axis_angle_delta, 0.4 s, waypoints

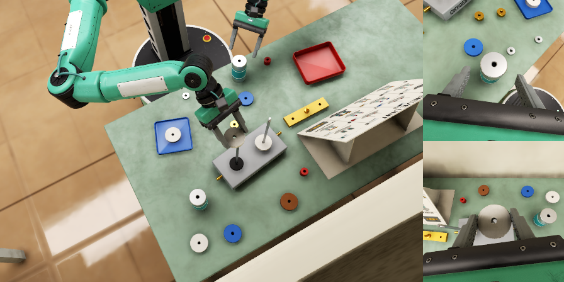R 758 -147 293, 66 12 -75, 18 -98 0, 56. L 442 88 131, 38 -55 -74, -82 -58 0, 78. Base. Camera 1042 -342 1155, -33 15 -93, 51 86 -5

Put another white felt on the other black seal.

right position: 0.7 1.2 -1.6; rotation: -0.21 -0.91 0.37 0.8; gripper: 4.7
left position: 0.0 0.1 0.0
base: 0.0 0.0 0.0
